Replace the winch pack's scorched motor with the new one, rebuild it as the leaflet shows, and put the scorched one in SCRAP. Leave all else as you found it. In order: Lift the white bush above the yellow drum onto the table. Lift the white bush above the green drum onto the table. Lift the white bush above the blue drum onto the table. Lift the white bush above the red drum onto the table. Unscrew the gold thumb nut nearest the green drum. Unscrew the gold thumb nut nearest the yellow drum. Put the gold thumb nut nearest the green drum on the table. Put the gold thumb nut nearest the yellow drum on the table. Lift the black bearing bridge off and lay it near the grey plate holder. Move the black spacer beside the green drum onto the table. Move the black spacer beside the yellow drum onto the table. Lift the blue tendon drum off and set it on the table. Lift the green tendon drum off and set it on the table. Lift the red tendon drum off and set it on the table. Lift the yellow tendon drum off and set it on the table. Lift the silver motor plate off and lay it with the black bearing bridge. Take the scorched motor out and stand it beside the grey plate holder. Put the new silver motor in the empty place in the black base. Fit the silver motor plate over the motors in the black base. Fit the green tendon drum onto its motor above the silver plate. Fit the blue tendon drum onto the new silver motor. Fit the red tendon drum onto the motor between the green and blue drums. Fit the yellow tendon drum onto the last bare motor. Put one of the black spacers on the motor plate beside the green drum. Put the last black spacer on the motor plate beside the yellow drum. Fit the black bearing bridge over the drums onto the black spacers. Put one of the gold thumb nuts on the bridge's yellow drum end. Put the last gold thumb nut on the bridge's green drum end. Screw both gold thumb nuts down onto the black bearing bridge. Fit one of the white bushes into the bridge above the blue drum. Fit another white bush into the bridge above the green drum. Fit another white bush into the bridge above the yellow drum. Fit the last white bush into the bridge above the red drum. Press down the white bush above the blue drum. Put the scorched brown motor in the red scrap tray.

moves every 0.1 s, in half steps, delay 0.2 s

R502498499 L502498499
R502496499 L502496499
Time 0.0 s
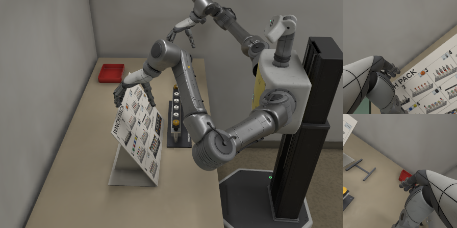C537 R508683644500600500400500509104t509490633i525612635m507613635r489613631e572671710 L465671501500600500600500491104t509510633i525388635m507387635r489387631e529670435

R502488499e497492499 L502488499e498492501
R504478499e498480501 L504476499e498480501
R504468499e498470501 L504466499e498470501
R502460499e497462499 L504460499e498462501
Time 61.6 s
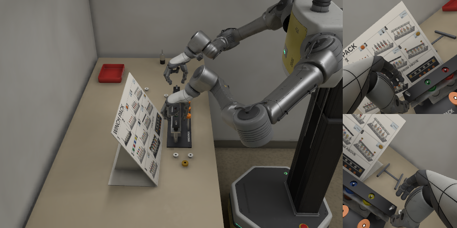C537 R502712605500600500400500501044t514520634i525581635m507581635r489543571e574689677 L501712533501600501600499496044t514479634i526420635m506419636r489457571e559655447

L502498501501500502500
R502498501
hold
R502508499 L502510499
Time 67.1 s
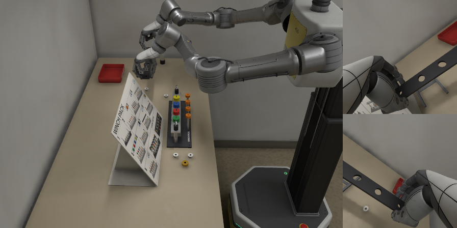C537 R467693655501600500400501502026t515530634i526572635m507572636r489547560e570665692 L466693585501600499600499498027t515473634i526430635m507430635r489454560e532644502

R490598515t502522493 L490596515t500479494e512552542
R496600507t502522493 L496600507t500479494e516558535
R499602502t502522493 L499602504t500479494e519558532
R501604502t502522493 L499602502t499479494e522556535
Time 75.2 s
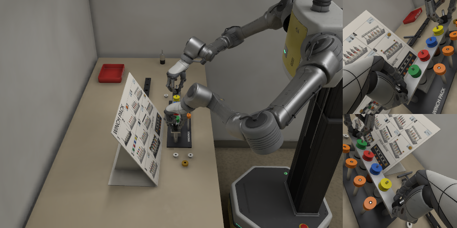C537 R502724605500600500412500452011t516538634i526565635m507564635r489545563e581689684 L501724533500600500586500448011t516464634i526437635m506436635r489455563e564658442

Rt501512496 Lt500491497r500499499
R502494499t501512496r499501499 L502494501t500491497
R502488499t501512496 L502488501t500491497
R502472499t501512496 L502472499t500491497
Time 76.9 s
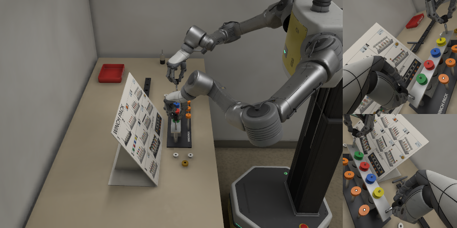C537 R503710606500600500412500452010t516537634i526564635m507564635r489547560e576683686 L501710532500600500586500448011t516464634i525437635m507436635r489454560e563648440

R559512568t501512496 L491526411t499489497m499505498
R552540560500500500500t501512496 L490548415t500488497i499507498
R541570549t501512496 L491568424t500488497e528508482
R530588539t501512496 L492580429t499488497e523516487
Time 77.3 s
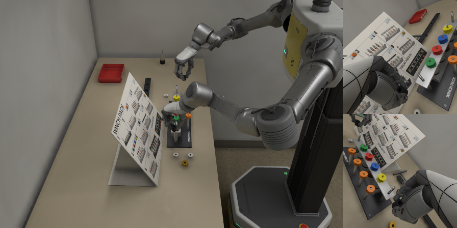C537 R513712619500600500412500452010t516537634i526564635m507564635r489547560e588681697 L499714515500600500586500448011t516464634i525437635m507436635r489454560e571645432

R525592530t501512496 L493580433t499488497e523528492
R521590523t501512497 L495580445t499488497
R517582516t501512497 L497576459t499488496
R509558508t501512497 L500556477t499488496
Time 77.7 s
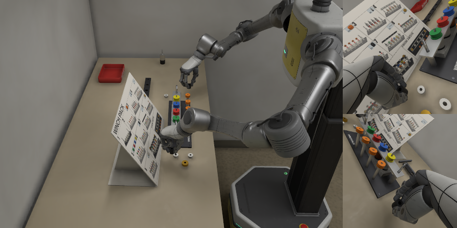C537 R520731626500600500412500452010t516538634i526564635m507564635r489547560e603686701 L497732500500600500586500448011t516463634i526437636m506436635r489454560e577649429

R503534503t501509497i499495498m500496498 L502534493t499491497i499505498m500504498
R502514499t500503499i500498499m500499499 L502514501t500497499i499502499m500501499
R502504499t500499500i500501500m500501500 L502504501t500501500i500499500m500499500
hold
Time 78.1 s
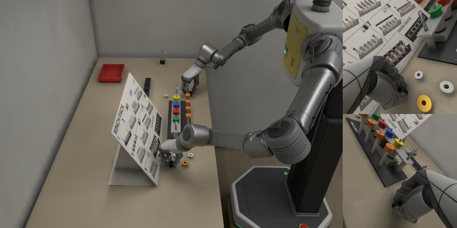C537 R521743628500600500413500452011t516537634i526564635m507564635r489547560e609691699 L496743496500600500586500448011t516463634i526437635m506436635r489454560e579656430

Rt500499500i500501500m500501500 Lt500501500i500499500m500499500
Ri500501500m500501500 Lt500501500i500499500m500499500
Rt500497500i500503500m500503500 Lt500503500i500497500m500497500
Rt499494500i499508500m500508500r500499503 Lt499506500i500492500m500492500r500501503
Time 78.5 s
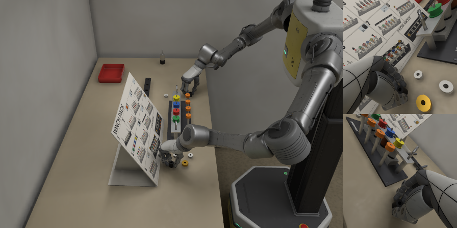C537 R521743628500600500412500452014t516535634i526566635m507566635r489547560e609691699 L496743496500600500586500448014t516465634i526435636m506435635r489454560e579656430

Rt498491500i499510500m500510500r500497507 Lt499509500i500490500m500490500r500502506
Rt499491500m500508500 Lt499508500i500490500m500491500r500503507
Rr501498507 Li499495500r500502507
Lr500501505
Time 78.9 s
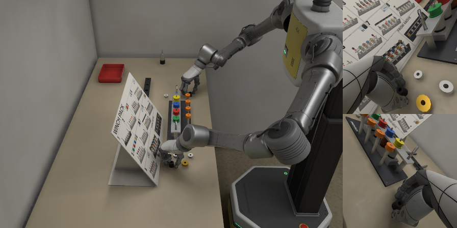C537 R521743628500600500412500452030t515529634i525575635m507575635r489545565e609691699 L496743496500600500586500448030t515472634i526427636m506426635r489455564e579656430

R502496501r500500503 L502496499
R502486501 L502486499
R502470499t500499500i500501500m500501500r500500501 L502474501t500501500i500499500m500499500r500500501
R500448492t500498500i500502500m500502500 L503456510t500502500i500498500m500498500
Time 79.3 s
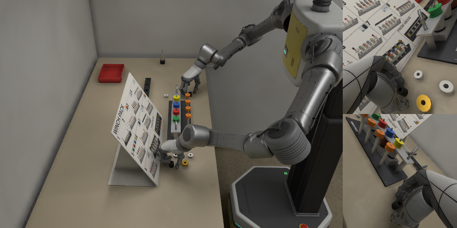C537 R521743628500600500412500452036t514524634i525577635m507577635r489544570e609691699 L496743496500600500586500448036t514475634i525423636m506423635r489457570e579656430

R496426485 L504442522
R492412477e452466507 L505432540
R488406466 L508428556t500501500
R484410452 L508426564
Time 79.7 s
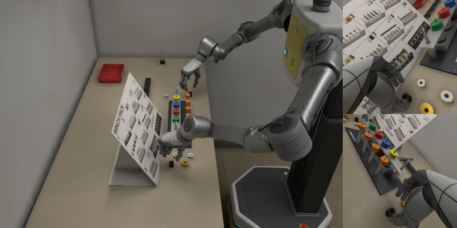C537 R520730625500600500412500452040t514523634i525579635m507579635r489544571e606688700 L497733499500600500586500449040t514477634i525421636m506421635r489457571e579652429

R481422439 L508428566e466474518
R474452422 L508436571
R467480407 L510446578
R466494402 L511466588
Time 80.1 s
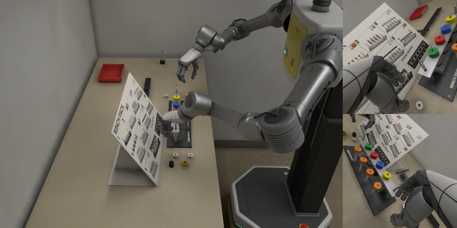C537 R516712614500600500412500452040t514523634i525579635m507579635r489544571e592683697 L498717513500600500586500449041t514477634i525421636m506421635r489457571e574646431

R465498400 L510484595
R468500401 L511494597e444526560
R469498405 L512498594
R473498420 L512498578
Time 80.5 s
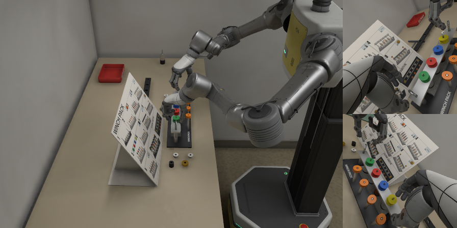C537 R508712592501600500412501452040t514523634i525579635m507579635r489544571e575687680 L500711533500600500586500449041t514478634i525421636m506421635r489457571e564649439

R481498439 L510500557
R491498467 L507498531
hold
hold
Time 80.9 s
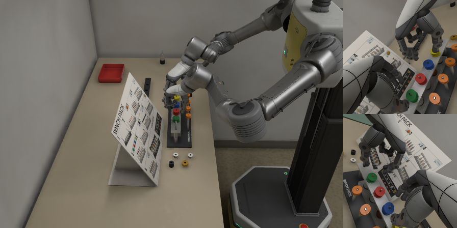C537 R502711576501600500412501452040t514523634i525579635m507579635r489544571e564689664 L501712548500600500586500448041t514477634i525421636m506421635r489457571e555654450

hold
hold
hold
L501500502
hold
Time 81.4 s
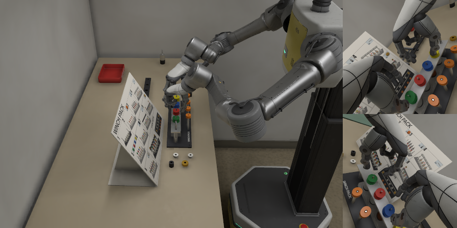C537 R502711576500600500412500452040t514523634i525579635m507579635r489544571e564689663 L502711548500600500586500448041t514478634i525421636m506421635r489457571e554654451

L501498502
hold
hold
hold
R502514501 L502514499
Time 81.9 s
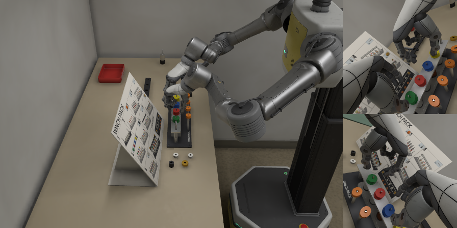C537 R502712576500600500412500452040t514523634i525579635m507579635r489544571e564689663 L501712548500600500586500448041t514478634i525421636m506421635r489457571e554654451

R502530501 L502528499
R500540500 L502540499
R500544500t500503500i500499500m500498500 L504546499t500498500i500502500m500502500
R502542501t501506500i500496500m500495500 L502542499t501495500i500506500m500505500
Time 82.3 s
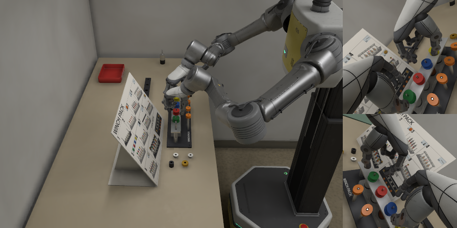C537 R502716576500600500412500452040t514523634i525579635m507579635r489544571e565690663 L501716548500600500586500448041t514478634i525421636m506421635r489457571e555656452

R502534501 L502534501
R502518501t501505500i500496500m500495500 L502518501t501495500i500506500m500505500
Rt501504500i500496500m500495500 Lt501496500i500506500m500505500
Rt501504500i500496500m500495500 Lt501496500i500506500m500505500
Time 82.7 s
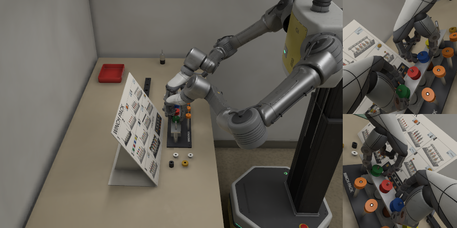C537 R502725576500600500412500452031t515528634i525575635m507574635r489544571e568694662 L501725548500600500586500448031t515473634i525426636m506425635r489457571e556663453

R502498499t501504500i500496500m500495500 Lt501496500i500506500m500505500
Rt501504500i500496500m500498500 Lt501496500i500506500m500505500
Rt500499500i500496500m500500499 Lt500501500i500501500m500505500
Ri500495500 Lt500495499i500503499m500502499
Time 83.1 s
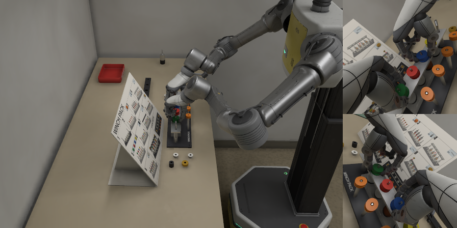C537 R502725576500600500412500452023t515531634i525571635m507570636r489544571e569695662 L501725548500600500586500448022t515470634i525433636m506431636r489457571e557663453

Rt500505499i500499500m500497499 Lt501489497i499505498m500503498r500499497
Rt501512497i499498499m500494499r500500498 Lt501486496i499506498m500504497r500500497
Rt501511497m500495499r500500497 Lt501490497i499505498m500504498r500500497
Rt501508498r500500497 Lt501490497i499506498m500505498r500500497
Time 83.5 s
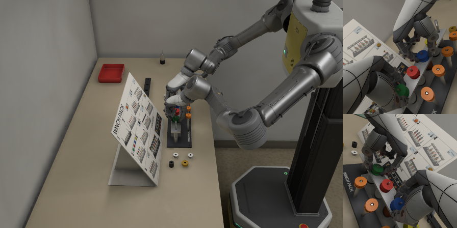C537 R502725576500600500412500452022t515531634i526569636m507569635r489544571e569695662 L501725548500600500586500448020t515469634i526434636m506432635r489456570e557663453

Rt501508498i500496499r500500497 Lt501490498r500500497
Rt501510498m499494498r500500497 Lt501489497m500506498r500500497
R502492501t501510498r500500497 L502490499t501489497i499507498r500499497
R502480501t501510498i499496499r500500497 L502480499t501488497r500499497
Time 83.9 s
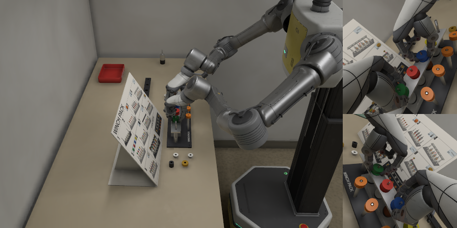C537 R502725576500600500412500452020t516533634i525569635m507569635r489544567e569695662 L501725548500600500586500448019t515468634i526434635m507432635r489457566e557663453

R502460501t501510498r500501497e482480503 L502462501t501488497r500499497e489470497
R502446501t501510497i499495499r500501497e476472505 L502446501t501488497r500499497
R502444499t501511497m500493498r500501497 L502444501t501488497
R502456499t500511497 L502454501t501487497r500499499
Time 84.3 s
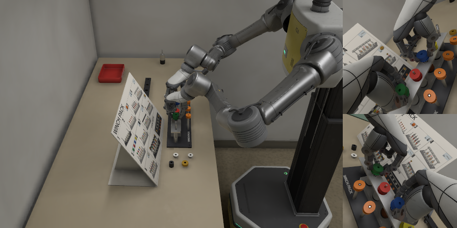C537 R502719576500600500412500452019t516533634i525569635m506569635r489544563e567693663 L501719548500600500586500448019t516468634i526434635m507432635r489455562e556660452

R502474499t500511497i499495498m500493497r499501499 L502474499t501487497r500498499
Rt500511497r499502499 Lt501487497m500507498
Rt500512497 Lt501487497i499507498
R502498501t500512496m500493497 Lt501487496m500507497
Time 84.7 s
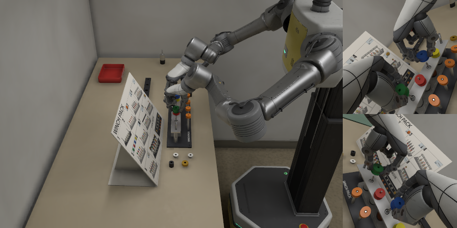C537 R502712576500600500412500452019t516533634i525569635m506569635r489545561e564689663 L501711548500600500586500448019t516468634i526434635m507432635r489454560e554654451

Rt500512496 L502498501t501486496i498508498
Rt500512496m500492497 Lt501486496
Rt500513497 Lt501486496
Rt500513497i499495499 L503496503t501486496
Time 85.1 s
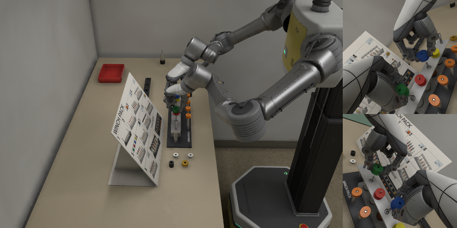C537 R502711576500600500412500452019t516533634i525569635m506569635r489547560e564688663 L501711548500600500586500448019t516468634i526435636m507432635r489453560e554654451

Rt500513497 Lt501486496
Rt500513496 L502498501t501486496
Rt500513496 Lt501486496
Rt500513496 Lt501486496
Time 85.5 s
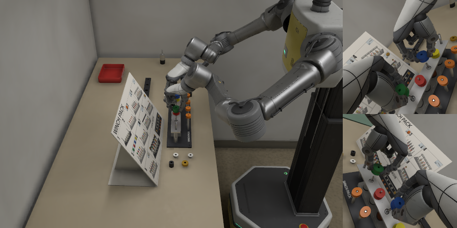C537 R502712576500600500412500452019t516533634i525569635m506569635r489547560e564688663 L501711548500600500586500448019t516468634i525434636m507432635r489453560e554654451

R498498515t500513496i500494498 L504498486t501486496
R493496540t499512496 L506498461t501486496
R486494566t499512496 L509498435t501486496
R480496591t499513497 L512498411t501486496
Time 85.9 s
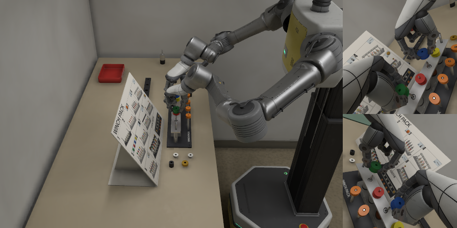C537 R501712578500600500412500452019t516534634i526568635m506569635r489547560e564688664 L501711546500600500586500448019t516468634i525434636m507432635r489453560e555654450

R478498604t499513497i499495499 L514500396t501486496
R476498607t499513497 L514504396t501486496e563462436
R474500607t499513496 L511518399t501486496e559464446
R474504607t499513496 L510538404t501486496
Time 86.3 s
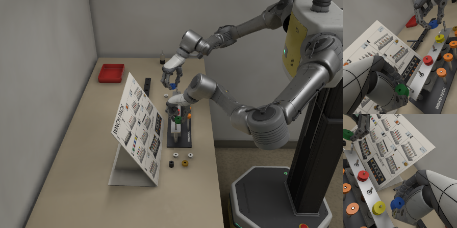C537 R497711598500600500412500452019t516533634i526568635m506569635r489547560e570685677 L504711526500600500586500448019t516468634i525435636m507432635r489453560e566649437

R477522600t499513496 L510552410t501486496
R481550587t499513496m500491496 L511560414t501486496
R484572575t499513496 L511562414t501486496
R487584564t499513496 L511562416t501486496
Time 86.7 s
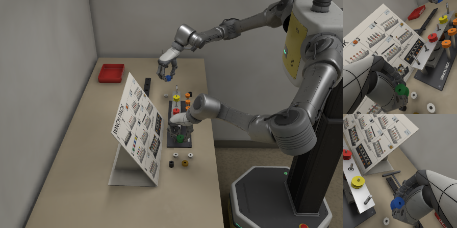C537 R491715621500600500413500452019t516533634i526568635m506569635r488547560e577679690 L506721505500600500586500448019t516468634i525435636m507432635r489453560e580644426

R489590555t499513496 L512566424t501486496
R492590544t499513496 L508570440t501486496
R496576530t499513496 L505562459t501486496
R499548513t499513496 L503542482t501486496
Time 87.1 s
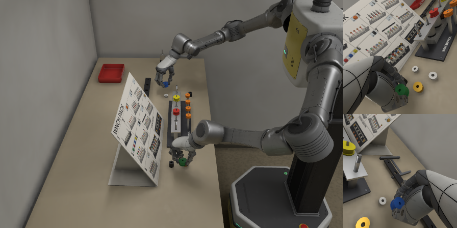C537 R488734634501600500413500452019t516533634i526568635m507569635r488547560e584683692 L508735488500600500586500448019t516468634i525435636m507432635r489453560e589646422

R502526501t499506498i499498499m500496498 L503522497t501493499i500504499m500504499
R502510499t500500501i500500501m500499500 L502508501t500499500i500501500m500501500
R502502499t500499500i500501500m500501500 Lt500501500i500499500m500499500
Ri500501500m500501500 L502500501
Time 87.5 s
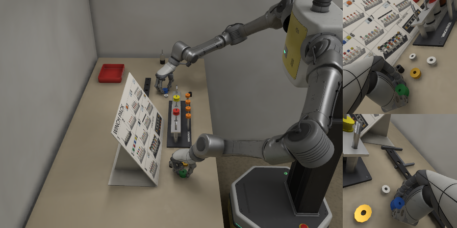C537 R487744637500600500412500452019t516533634i526568635m507569635r488547560e586687691 L508744484500600500586500448019t515469634i526435636m507432635r489453560e591651422

Rt500500499i500501499m500501499 Lt500500499i499499500m500499500
Rt500499500i500502500m500501500 Lt500501500i500498500m500499500
Rt499495500i500505500m500505500 Lt499504500i500494500m500495500r500500501
Rt499491500i500508500m500509500r500498505 Lt499509500i500486500m500492500r500502505
